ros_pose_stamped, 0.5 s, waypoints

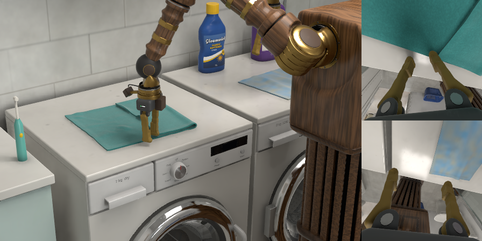R 427 -36 1036, 0 0 -100, 0 -100 0, 100. L 383 473 878, 0 0 -100, 52 -86 0, 34. Camera -969 1356 1628, 74 -54 -40, -59 -81 0
right_pose: {position: {x: 0.4272, y: -0.0361, z: 1.0364}, orientation: {x: 1.000, y: 0.001, z: -0.001, w: 0.000}}
right_gripper: {position: 0.1000}
left_pose: {position: {x: 0.3829, y: 0.4729, z: 0.8776}, orientation: {x: 0.963, y: 0.269, z: -0.002, w: 0.002}}
left_gripper: {position: 0.0344}

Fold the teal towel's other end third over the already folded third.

right_pose: {position: {x: 0.4261, y: -0.0364, z: 1.0373}, orientation: {x: 1.000, y: 0.001, z: -0.001, w: 0.000}}
left_pose: {position: {x: 0.3882, y: 0.5311, z: 0.9276}, orientation: {x: 0.988, y: 0.154, z: 0.001, w: 0.002}}
